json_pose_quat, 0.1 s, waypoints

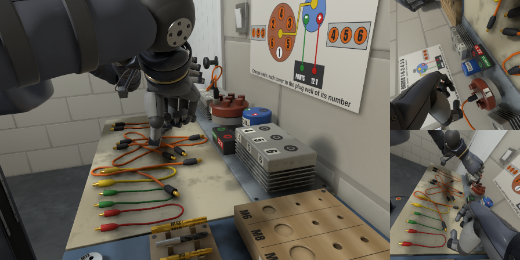R 391 -309 144, -16 6 -98, 34 94 0, 11, tips 17 28 106, 17 66 108, 6 43 74, -10 40 66, -21 39 59. L 528 -7 177, 83 39 -40, -43 90 0, 12, tips 17 -28 106, 17 -66 108, 7 -43 74, -10 -40 65, -21 -39 59. Base. Camera 372 -721 321, 18 91 -37, 98 -21 -6
{"right": {"position": [0.391, -0.309, 0.144], "rotation": [0.086, -0.172, -0.981, -0.016], "gripper": 0.011, "thumb": [0.017, 0.028, 0.106], "index": [0.017, 0.066, 0.108], "middle": [0.006, 0.043, 0.074], "ring": [-0.010, 0.040, 0.066], "little": [-0.021, 0.039, 0.059]}, "left": {"position": [0.528, -0.007, 0.177], "rotation": [0.532, -0.182, 0.818, 0.120], "gripper": 0.012, "thumb": [0.017, -0.028, 0.106], "index": [0.017, -0.066, 0.108], "middle": [0.007, -0.043, 0.074], "ring": [-0.010, -0.040, 0.065], "little": [-0.021, -0.039, 0.059]}, "base": [0.000, 0.000, 0.000]}

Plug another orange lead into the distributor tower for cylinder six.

{"right": {"position": [0.390, -0.309, 0.143], "rotation": [0.085, -0.175, -0.981, -0.014], "gripper": 0.012, "index": [0.017, 0.066, 0.107], "ring": [-0.010, 0.041, 0.067]}, "left": {"position": [0.508, -0.003, 0.177], "rotation": [0.481, -0.160, 0.857, 0.092], "gripper": 0.005, "thumb": [0.018, -0.035, 0.104], "index": [0.018, -0.059, 0.105], "middle": [0.007, -0.043, 0.073], "ring": [-0.010, -0.040, 0.066]}}
